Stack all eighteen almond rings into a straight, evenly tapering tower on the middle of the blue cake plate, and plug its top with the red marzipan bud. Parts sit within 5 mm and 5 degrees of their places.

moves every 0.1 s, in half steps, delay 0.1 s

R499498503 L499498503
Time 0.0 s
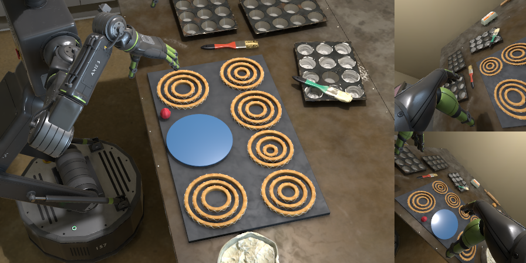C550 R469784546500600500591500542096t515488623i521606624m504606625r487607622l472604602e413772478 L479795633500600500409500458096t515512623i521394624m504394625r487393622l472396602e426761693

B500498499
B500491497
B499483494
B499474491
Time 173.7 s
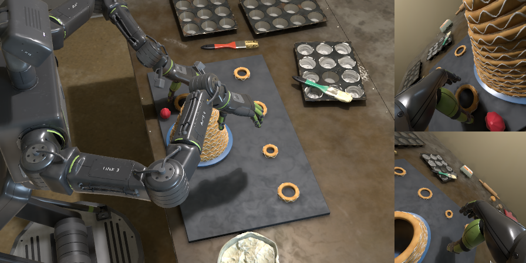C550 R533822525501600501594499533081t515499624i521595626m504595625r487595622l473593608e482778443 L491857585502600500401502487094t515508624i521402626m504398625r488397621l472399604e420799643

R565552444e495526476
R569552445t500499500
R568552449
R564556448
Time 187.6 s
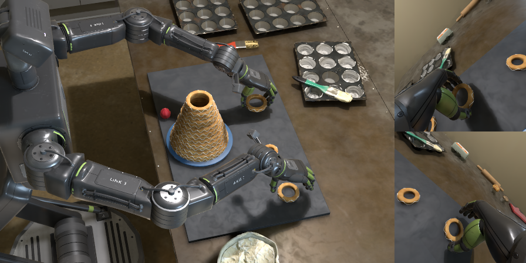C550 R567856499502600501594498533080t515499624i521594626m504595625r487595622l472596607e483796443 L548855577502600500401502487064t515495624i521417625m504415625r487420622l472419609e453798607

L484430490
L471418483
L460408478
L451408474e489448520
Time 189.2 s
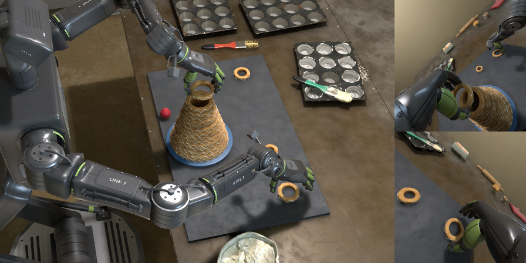C550 R567856499502600501594498533080t515499624i521594626m504595625r487595622l472596607e483796444 L503810547502600500401503487064t514495624i521417625m504414625r487420622l472419609e448772614

L494516499t501491500r501502500
hold
L498498501
hold
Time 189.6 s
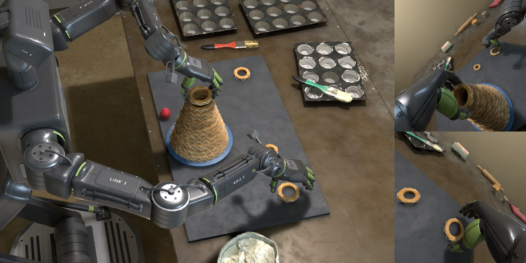C550 R567856499502600501594498533080t515499624i521594626m504595625r487595622l472596607e483796444 L503813546502600500401502487064t515495624i521417625m504414625r488421622l472419609e448773614

R498500501
R500514500 L498504500
R500528500i500501500r500498500l500498501 L497510497
R500530502t500505500i500499500m500499500 L497510497
R497522503t500504500i500497500m500496500r500497500l500497501 L498508500
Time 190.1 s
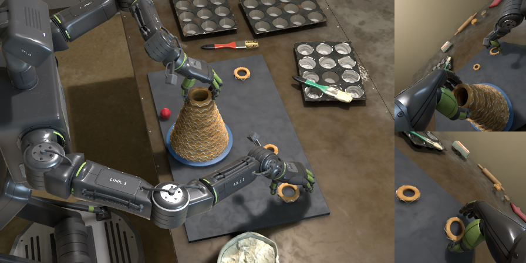C550 R567859499502600501594498533080t515499624i521594626m504595625r487594622l472595607e483798444 L503814546502600500401502487064t515495624i521417625m504415625r488421622l472419609e448774614

R498514501 L496504499
R498508501t500507500i500491500m500491500r500492500l500494502 L496502499t500493500i500503500m500503500r500501500
Rt500512500i500489500m500488500r500488500l500484501 Lt500498500i500501500m500501500
R496506501t500512500i500490500m500488500r500488500 L498498500t500503500i500498500m500498500r500499500l500499500
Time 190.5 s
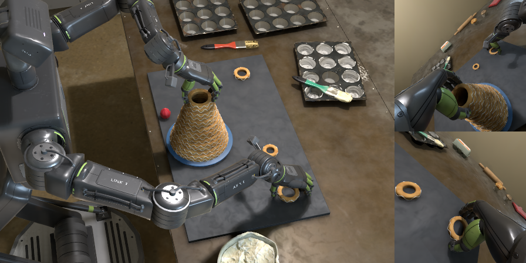C550 R567863499502600501594498533070t515503624i521588626m504587625r487588622l472590609e483800446 L502815545502600500401502487063t515494624i521417625m504415625r488421622l472419609e449775614

Rt500512500i500489500m500488500r500488500l500490499 Lt500504500i500496500m500496500r500496500l500496500
Rt500501500m500500499r500496500l500501500 Lt500505500i500495500m500495500r500494500l501497500
Rt500505500i500501499m500500499l500502500 Lt500515499i500482500m500484500r500480501l500483496
R498508500t501510500i500501499m500500499 Li500485500m500484500r500476500l500483494
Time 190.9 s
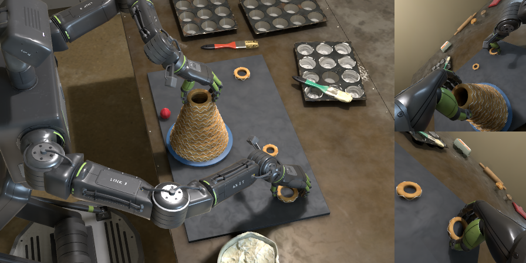C550 R567863499502600501594498533057t515507624i521578626m504579626r487576622l472577609e483800446 L502815545502600500401502487071t515498624i521413625m504411625r488417622l473416609e449775614

Lr500482499
R498506500t501512500i500497500m500497500r500498500l500499500 Li500496499m500495500l500493496
R498500500 Ll499494497
R498494501
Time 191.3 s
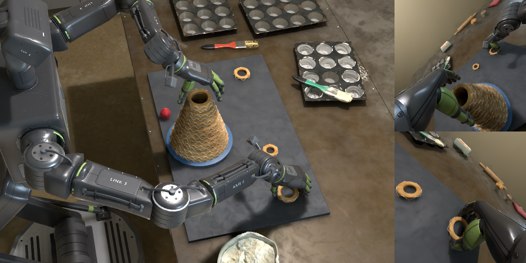C550 R567863499501600501594498533058t515507624i521579625m504581625r487577622l473578609e483800446 L502815545502600500401502487096t515511623i521397625m504395625r488394622l473401605e449775614

R498480501i500496500m500496500r500499500l500498500
R498466501m500495500r500499500
R496458499m500494499
R496460499
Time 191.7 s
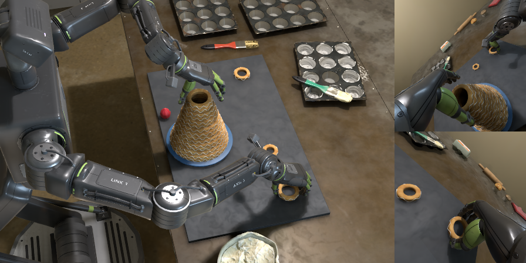C550 R567860499502600501594498533056t515509625i521580625m504581626r487575622l472576609e483799445 L503815545502600500401502487096t515511623i521395625m504394625r488394622l472396602e449775614

R498474500 L498498501
hold
R498498501
hold
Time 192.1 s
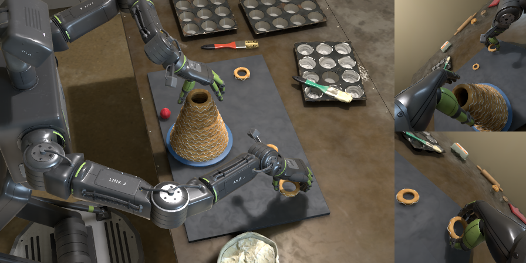C550 R567855499502600501594498533056t516509625i521579625m504580625r487574622l472576609e483797444 L503815545502600500401502487096t515511623i521395625m504394625r488394622l472396602e449774614

R495494503 L498496501
R491480504 L498484501
R484464508t499510499m501495499 L499468506
R471450520e500470492 L508458525
